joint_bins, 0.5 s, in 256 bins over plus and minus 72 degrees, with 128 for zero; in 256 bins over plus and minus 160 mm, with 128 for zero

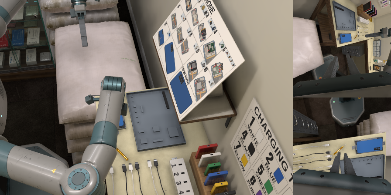R joints 101 39 -91 112 -80 92 91, 548 -172 149, 0 0 -100, 30 95 0, 14. L joints 63 72 -45 117 124 -79 44, 478 276 206, 0 -71 -71, 0 -71 71, 36. Torso joints 630. Base. Camera 474 -846 1219, 17 59 -79, 98 -21 5

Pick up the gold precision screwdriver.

125 126 124 133 124 123 188 29 128 128 128 128 128 128 128 71 128 128 128 128
